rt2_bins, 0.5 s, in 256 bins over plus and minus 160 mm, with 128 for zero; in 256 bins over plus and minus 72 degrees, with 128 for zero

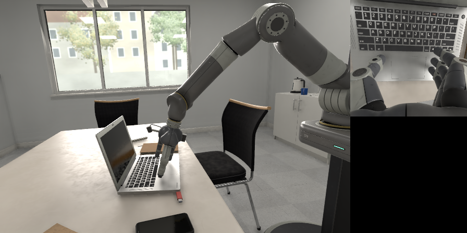R 709 -187 763, 29 -11 -95, -17 -98 6, 119, tips 0 -72 176, 30 70 178, 0 70 178, -30 70 178. Camera 750 570 1120, -14 -97 -20, -99 15 -5

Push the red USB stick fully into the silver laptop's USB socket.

0 128 128 117 128 128 128 54 128 128 128 128 128 128 128 128 128 128 128 128
